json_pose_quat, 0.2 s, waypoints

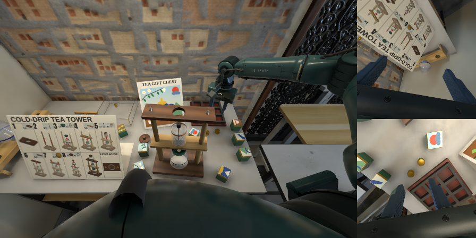R 507 -313 203, 0 0 -100, 69 72 0, 46. L 385 398 415, 43 19 -88, -42 91 -1, 107. Base. Head -15 48. Camera 105 -20 651, 65 -17 -74, -26 -97 0
{"right": {"position": [0.507, -0.313, 0.203], "rotation": [0.002, -0.374, -0.927, 0.001], "gripper": 0.046}, "left": {"position": [0.385, 0.398, 0.415], "rotation": [0.238, -0.211, 0.947, 0.050], "gripper": 0.107}, "base": [0.000, 0.000, 0.000], "head": [-0.261, 0.839]}

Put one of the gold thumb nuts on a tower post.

{"right": {"position": [0.515, -0.308, 0.161], "rotation": [0.001, -0.374, -0.927, 0.001]}, "head": [-0.264, 0.838]}
